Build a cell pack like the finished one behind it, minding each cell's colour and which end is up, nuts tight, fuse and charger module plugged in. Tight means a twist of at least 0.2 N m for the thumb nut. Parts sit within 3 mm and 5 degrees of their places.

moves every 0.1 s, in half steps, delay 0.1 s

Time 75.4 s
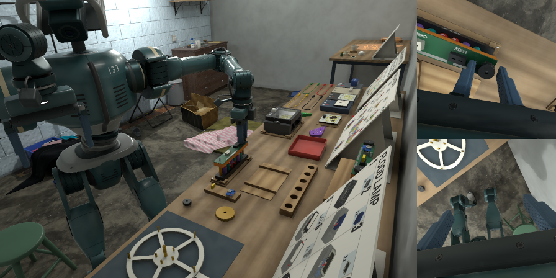C526 R420567374500600501419500441110e345504372 L525614473500600500531500595034e511554546

L500500500500378500500e500500500
L500500500500378500500e500500500
L500500500500376500500e502500499
L500500500500378500500e502500499
L500500500500378500500e499500498
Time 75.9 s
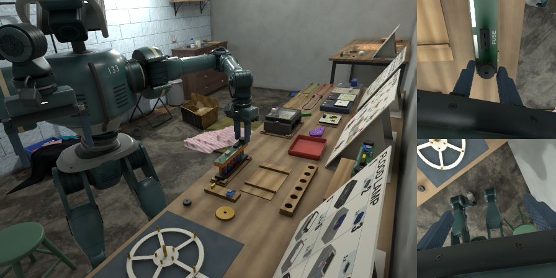C526 R420567374500600501419500441110e345504372 L525614473500600500428500569034e511554546

L500500500500386500466e502500499
L500500500500426500500e502500499
Le503502497
hold
L500500500500508500500
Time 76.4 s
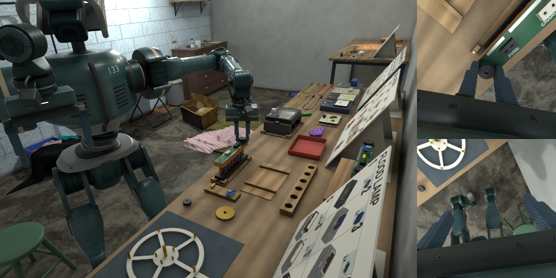C526 R420567374500600501419500441110e345504372 L525614472500600500400500510025e511554546

L500500500500550500500
L500500500501596502500
L500500500501618502500
L500500500500622500500
L500500500500622500500
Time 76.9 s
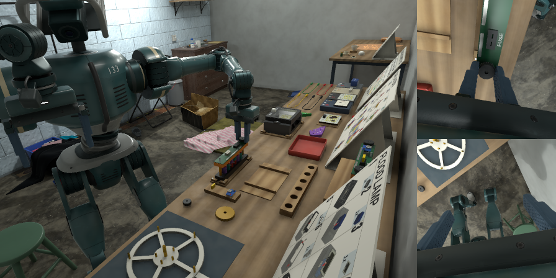C526 R420567374500600501419500441110e345504372 L525614473500600501429500571024e511554546

L500500500500624500500
L500500500500624500500
Re500498500 L500500500500624500500e500506500
L500500500500622500500e500508500
L500500500500622500500
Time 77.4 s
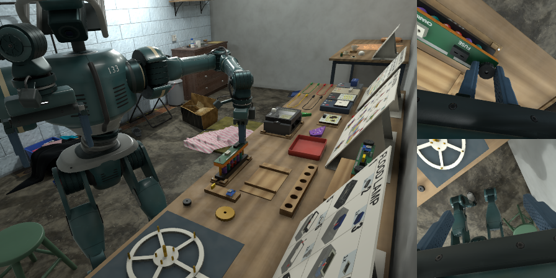C526 R420567374500600501419500441110e345504372 L525614473500600500534500594024e511554546

L500500500500622500500
L500500500500624500500
L500500500500624500500
L500500500500624500500
L500500500500622500500
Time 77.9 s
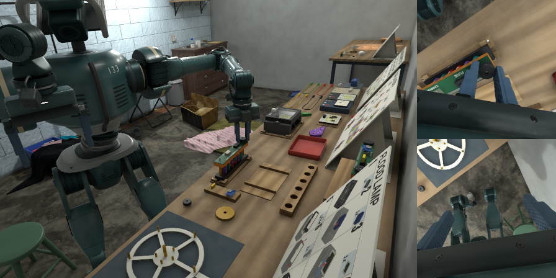C526 R420567374500600501419500441110e345504372 L526614472500600500599500510024e511554546

L500500500500622500500
L500500500500622500500
L500500500500622500500
Re500498500 L500500500500624500500e500506500
L500500500500624500500
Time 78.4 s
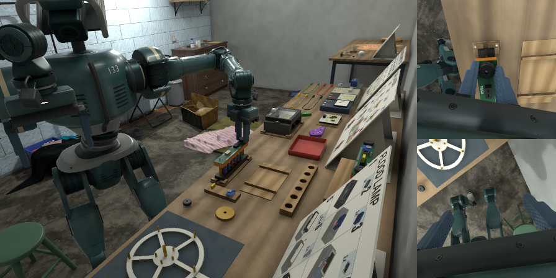C526 R420567374500600501419500441110e345504372 L525614472500600500553500415024e511554546

L500500500500622500500
L500500500500622500500
L500500500500624500500
L500500500500624500500
L500500500500622500500
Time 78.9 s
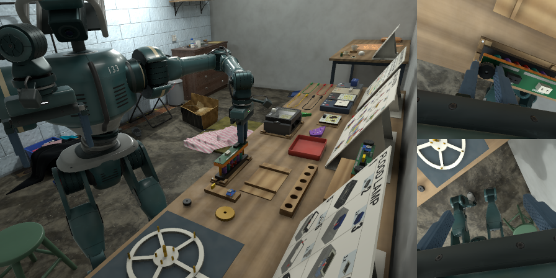C526 R420567374500600501419500441110e345503372 L525614472500600500445500416024e511554546

L500500500500614500500
L500500500500572500500
L500500500500528500500
hold
hold
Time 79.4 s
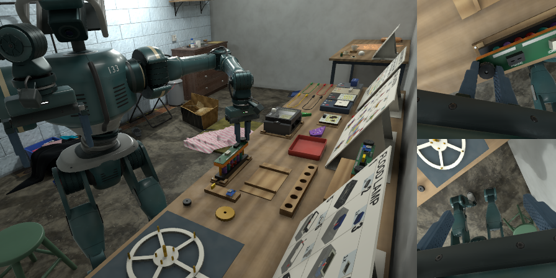C526 R420567374500600501419500441110e345503372 L525614472500600500405500467024e511553546

L500500500500500500515
L500500500500500500510
hold
hold
L500500500500492500500
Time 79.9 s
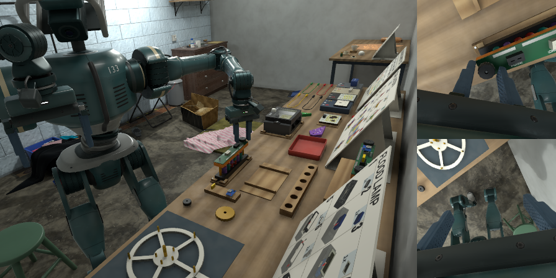C526 R420567374500600501419500441110e345503372 L525614472500600500405500467034e511553546

L500500500500450500500
L500500500500404500500
L500500500500382500500
L500500500500378500500
L500500500500378500500
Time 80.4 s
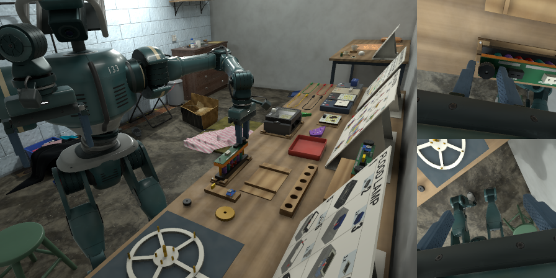C526 R420567374500600501419500441110e345503372 L525614472500600500448500415034e511553546

L500498500500378500500
L499500498500378500500
L500500500500376500500
L500500500500378500500
L500500500500376500500e497506503
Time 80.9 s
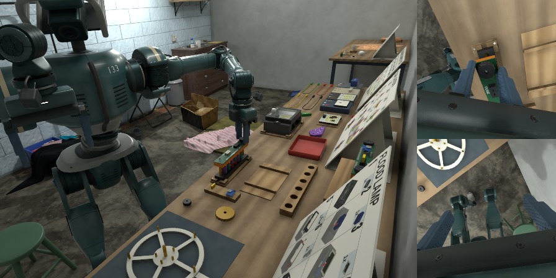C526 R420567374500600501419500441110e345503372 L525614472500600500554500416034e512553546

L500500500499376498500e500506503
L500500500499378498500e498504501
L500498500500378500500e498500501
L500500500500378500500
L500500500500378500500
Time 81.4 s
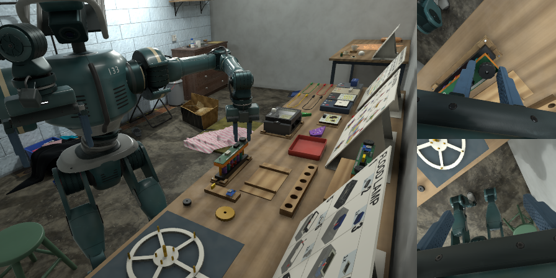C526 R420567374500600501419500441110e345504372 L526614472500600500599500513034e511554546

L500502500500376500500
L500500500500376500500
L500500500500378500500
L500500500500378500500
L500500500500378500500
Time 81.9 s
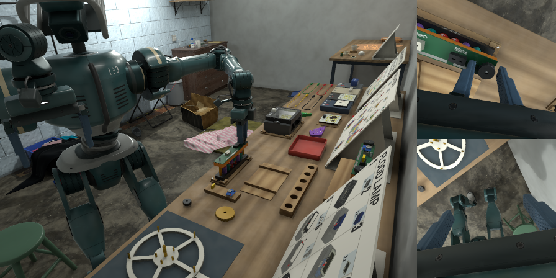C526 R420567374500600501419500441110e345504372 L525614473500600500531500595034e511553546

L500500500500376500500
Re500498500 L500500500500376500500e500506500
L501500502500378500500
L500500500500378500500
L500500500500378500500
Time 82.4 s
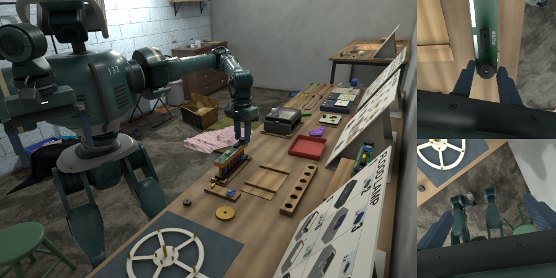C526 R420567374500600501419500441110e345504372 L525614473500600500428500569034e511554546

L500498500500384500465
L500500500500426500500
hold
L500500500500496500500
L500500500500508500500
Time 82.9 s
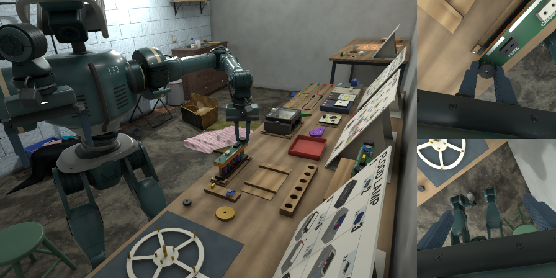C526 R420567374500600501419500441110e345504372 L525614472500600500401500510025e511553546

L500500500500550500500
L500500500500596500500
L500500500500618500500
L500502500500622500500
Re500498500 L500502500500622500500e500506500
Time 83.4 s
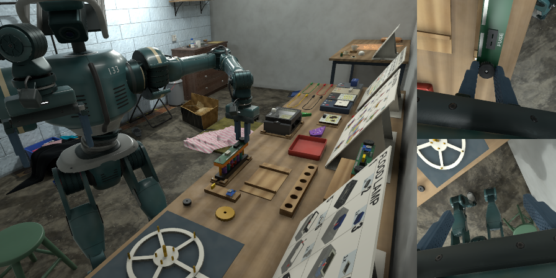C526 R420567374500600501419500441110e345504372 L525614473500600500429500571025e511553546

L500502500500622500500
R500500500 L500502500500624500500
L500502500500624500500
L500502500500622500500
L498502501500622500500
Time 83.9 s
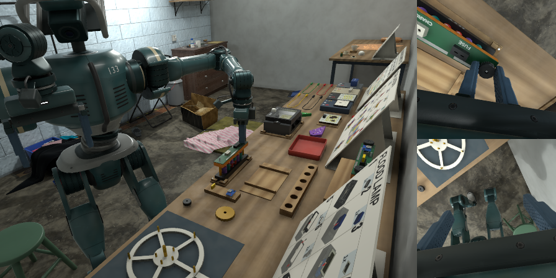C526 R420567374500600501419500441110e345504372 L525614473500600500533500594025e511553546

L498502501500624500500
L500502500500624500500
L500502500500622500500
L500502500500622500500
Re500498500 L500502500500622500500e500506500
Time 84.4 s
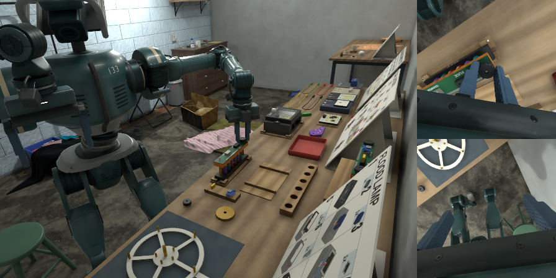C526 R420567374500600501419500441110e345504372 L526614472500600500599500511025e511553546

L500502500500624500500e500508500
L500502500500622500500
L500502500500622500500
L500502500500624500500
L500502500500624500500
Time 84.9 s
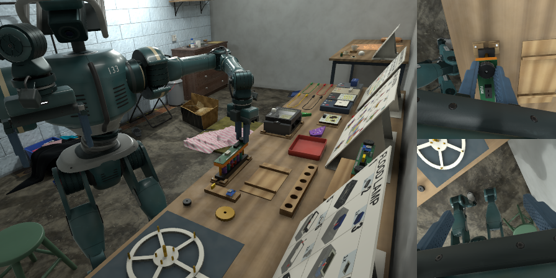C526 R420567374500600501419500441110e345503372 L525614472500600500552500415025e511553546

L500502500500622500500
L500502500500622500500
L500502500500624500500
L500502500500622500500
L500502500500622500500
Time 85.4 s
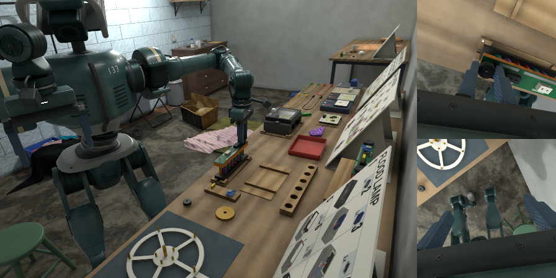C526 R420567374500600501419500441110e345503372 L525614472500600500446500416025e511553546

L500502500500614500500
L500502500500574500500
L500502500500528500500
hold
hold
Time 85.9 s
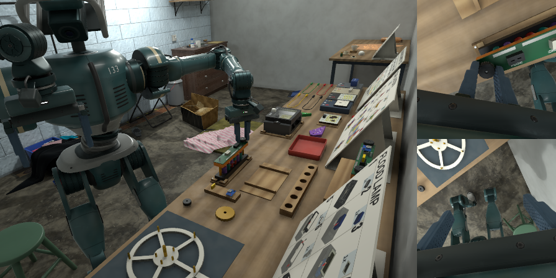C526 R420567374500600501419500441110e345503372 L525614472500600500405500467025e511553546

L500502500500500500515
L500502500500500500509
hold
hold
L500498500500490500500
L500500500500450500500
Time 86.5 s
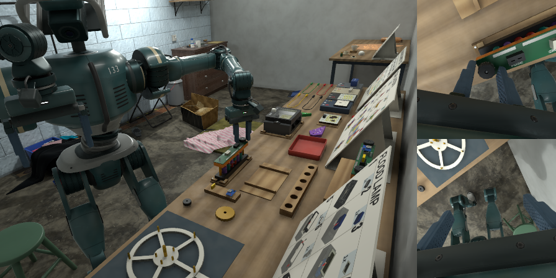C526 R420567374500600501419500441110e345503372 L525614472500600500405500468034e511553546

L502500499500406500500
L502500499500384500500
L500500500500380500500
L498500501500380500500
L500500500500380500500
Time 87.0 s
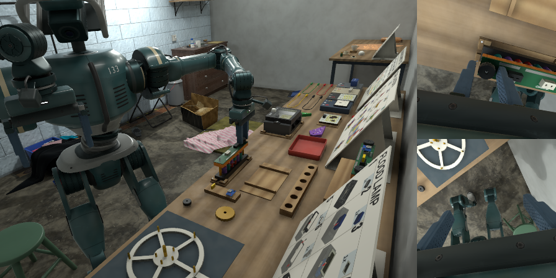C526 R420567374500600501419500441110e345503372 L525614472500600500456500410034e512552545

L500500500500380500500
L499500498499380498500
L499500498499378498500
L500500500500378500500
L501500502500380500500e498504501
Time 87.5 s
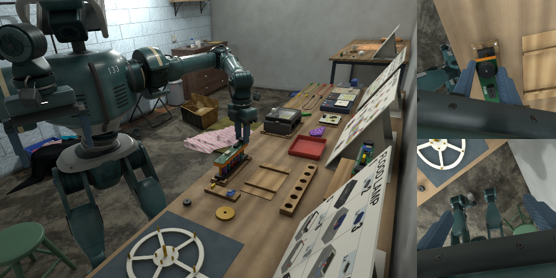C526 R420567374500600501419500441110e345503372 L525614472500600500561499421034e511552546

Re498502501 L500500500500380500500e498508501
L500498500500380500500
L502498499500380500500
L500502500500378500500
L500500500500378500500
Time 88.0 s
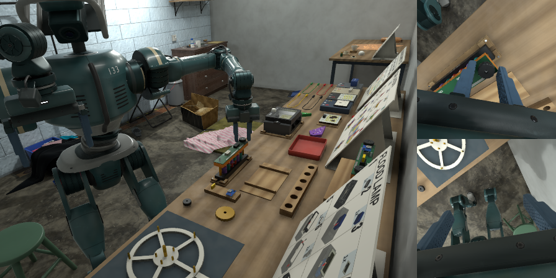C526 R420567374500600501419500441110e345504372 L526614472500600500598500519034e511553546

L500500500500380500500
L500500500500380500500
L498500501500380500500
L498500501500380500500
L500500500500380500500
